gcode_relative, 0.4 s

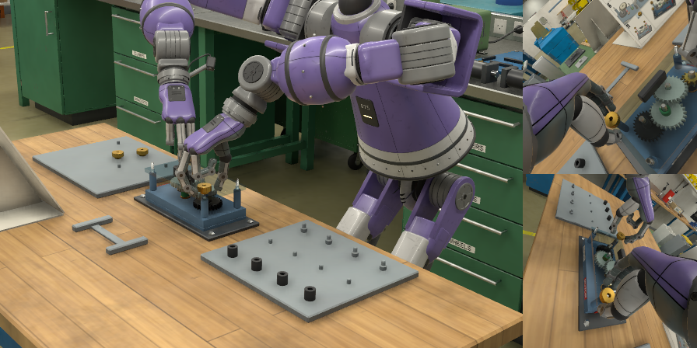R 476 -85 94, 0 -1 -100, 49 87 -1, 32, tips 15 23 125, 24 70 125, 6 70 125, -10 40 66. L 549 91 94, 0 0 -100, -94 34 0, 32, tips 15 -23 124, 23 -71 125, 7 -71 125, -10 -40 66. Base. Camera 1408 1310 662, -59 -73 -34, -78 63 1

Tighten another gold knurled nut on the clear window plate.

T1 G91 G1 X0.3 Y0.5 Z-0.8 A0.0 B-0.2 C35.4 S32.2
T2 G91 G1 X1.1 Y-0.4 Z-0.3 A-0.2 B0.1 C35.1 S32.1
